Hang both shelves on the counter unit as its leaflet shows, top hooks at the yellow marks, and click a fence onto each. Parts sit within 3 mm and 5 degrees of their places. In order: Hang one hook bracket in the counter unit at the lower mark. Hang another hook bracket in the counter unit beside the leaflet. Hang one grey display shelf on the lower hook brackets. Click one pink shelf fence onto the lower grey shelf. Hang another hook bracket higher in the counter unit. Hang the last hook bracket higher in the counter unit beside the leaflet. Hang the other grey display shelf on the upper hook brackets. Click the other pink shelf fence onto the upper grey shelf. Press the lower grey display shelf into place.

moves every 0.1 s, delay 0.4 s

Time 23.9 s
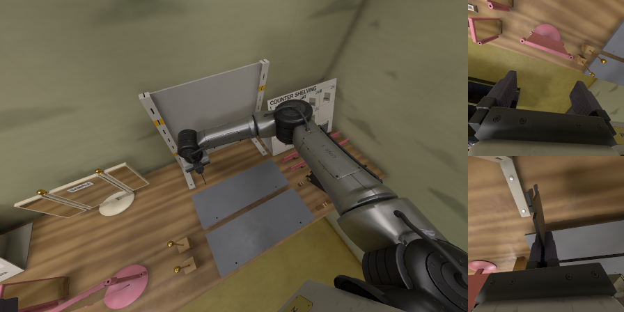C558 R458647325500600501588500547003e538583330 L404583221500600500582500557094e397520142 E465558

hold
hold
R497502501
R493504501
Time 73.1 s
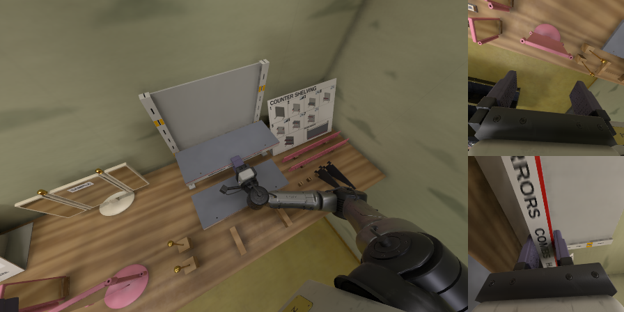C558 R499641335453499588500400499028e603640290 L404583222500600500582500557094e397520142 E465558

hold
hold
R500499502
R499500503
R498501504
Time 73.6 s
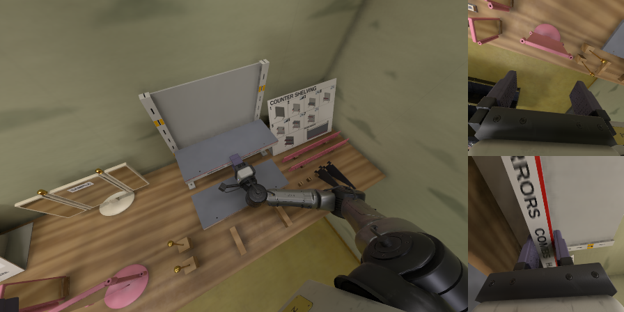C558 R499641335453499588500400499028e602640290 L404583221500600500582500557094e397520142 E465558

R497501505
R497501506501499501500
R497501506
R498502505502500501500
R498501503
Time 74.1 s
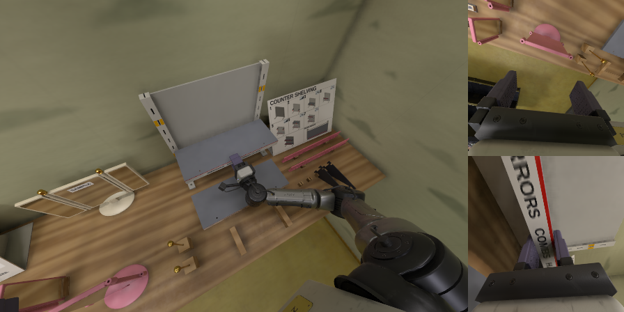C558 R498642337453499588500400499028e602641290 L404583221500600500582500557094e397520142 E465558

hold
R500498501501500501500
hold
hold
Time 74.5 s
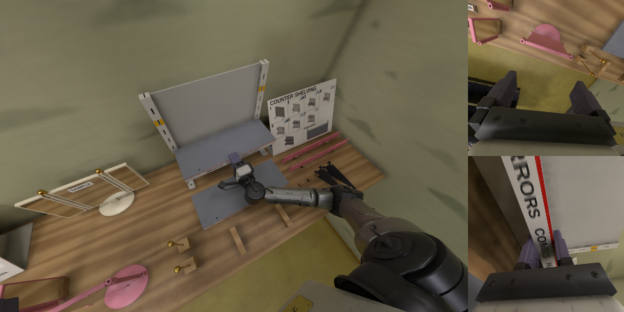C558 R497644339452499588501400499028e601641290 L404583221500600500582500557094e397520142 E465558

hold
hold
hold
R500498502
